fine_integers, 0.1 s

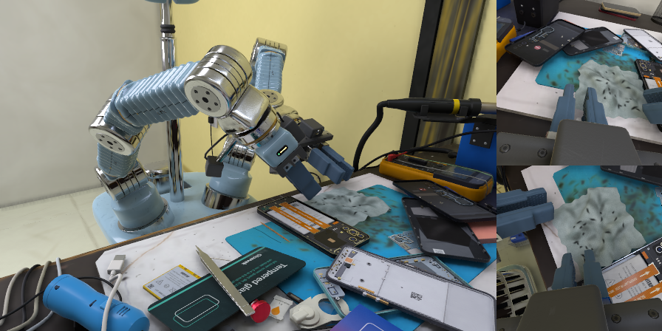R 662 -69 798, 18 63 -76, 96 -27 0, 15. L 647 30 796, 94 6 -34, 6 -100 0, 15. Camera 1040 -453 1031, -76 54 -35, 57 82 2
66187,-6882,79832,-20787,-15796,-7712,1497,64658,3002,79556,-25391,-714,-17849,1507

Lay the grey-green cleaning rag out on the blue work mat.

66267,-6717,78679,-20725,-15912,-7630,1497,64842,2893,78516,-24861,-767,-18658,1507
